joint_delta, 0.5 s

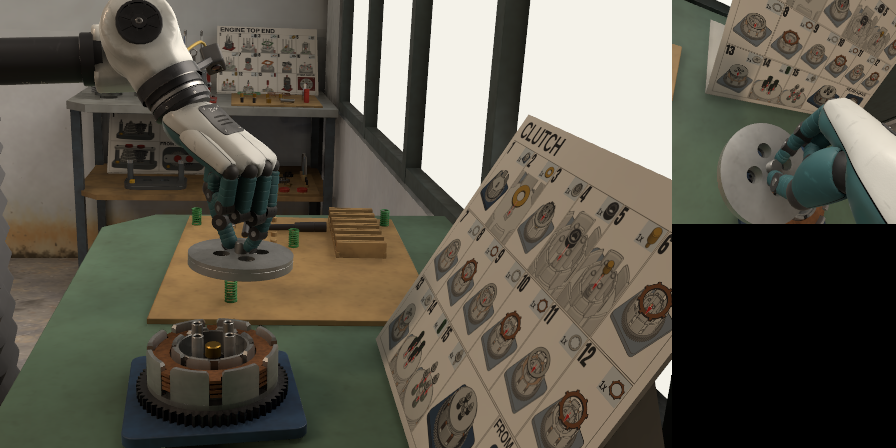R joints 5 55 87 30 -64 44, 445 -610 939, 0 0 -100, 76 -65 1, 2, tips 15 35 124, 16 59 125, 7 45 63, -10 43 56, -21 41 51. Torso joints 406. Base. Camera 315 -1363 1175, 28 92 -28, 96 -28 4

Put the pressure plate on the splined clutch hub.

R498547477595528391498t501509497i501491497m500500501r500500500l500500501
